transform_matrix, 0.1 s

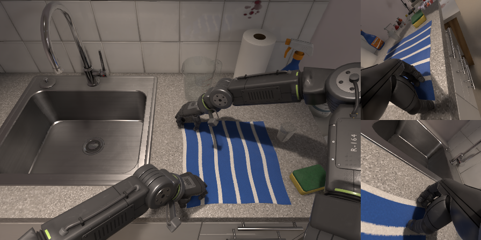R 538 -351 16, 0 0 -100, 90 43 0, 36, tips 13 15 105, 18 64 105, 3 63 105, -10 64 102, -23 66 92. L 352 -170 16, 0 0 -100, 25 97 0, 38, tips 13 -14 105, 18 -65 106, 3 -65 105, -10 -65 102, -23 -67 92. Camera 209 24 633, 45 -46 -76, -71 -70 1
right matrix: -0.432 0.902 0.001 0.538 0.902 0.432 -0.004 -0.351 -0.004 -0.001 -1.000 0.016; gripper: 0.036; thumb: 0.013 0.015 0.105; index: 0.018 0.064 0.105; middle: 0.003 0.063 0.105; ring: -0.010 0.064 0.102; little: -0.023 0.066 0.092
left matrix: -0.968 0.253 -0.001 0.352 0.253 0.968 -0.001 -0.170 0.001 -0.002 -1.000 0.016; gripper: 0.038; thumb: 0.013 -0.014 0.105; index: 0.018 -0.065 0.106; middle: 0.003 -0.065 0.105; ring: -0.010 -0.065 0.102; little: -0.023 -0.067 0.092

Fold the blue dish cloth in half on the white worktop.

right matrix: -0.432 0.902 0.001 0.538 0.902 0.432 -0.004 -0.351 -0.004 -0.001 -1.000 0.012; middle: 0.003 0.063 0.104; little: -0.023 0.066 0.091
left matrix: -0.968 0.252 0.000 0.353 0.252 0.968 -0.001 -0.170 0.000 -0.001 -1.000 0.013
